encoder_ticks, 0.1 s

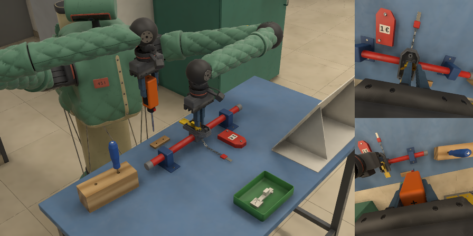R joints 123 30 -92 109 -58 94 -118, 609 2 290, -1 0 -100, 30 -95 -1, 42. L joints 106 50 -92 120 -76 93 -92, 640 175 115, 0 0 -100, 30 -96 0, 12. Torso joints 455. Base. Camera 1709 -428 959, -75 36 -56, 46 89 -5
3444,2393,1003,3292,1383,3119,710,42,3258,2616,1000,3419,1182,3109,1001,12,455,0,0,2048

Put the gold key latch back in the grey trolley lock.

3445,2393,1003,3291,1383,3119,710,32,3256,2617,999,3420,1179,3108,1001,0,455,0,0,2048
